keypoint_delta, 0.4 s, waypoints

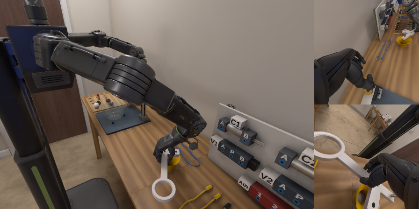R 36 468 459, 0 100 0, -100 0 4, 19, tips 13 23 104, 18 54 106, 3 54 106, -10 54 103, -23 50 92. L -59 304 918, -15 94 -30, -98 -10 19, 22, tips 13 -15 90, 14 -63 91, 5 -37 62, -8 -33 56, -18 -33 50. Base. Camera 590, 1 44 90, 100 -2 0

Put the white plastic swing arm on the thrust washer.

R460455649484499494517499504t500523491i499485495m500492497r500497499l500500500 L377521591512509526512506525t500501500m500500500l501500499 B500500500
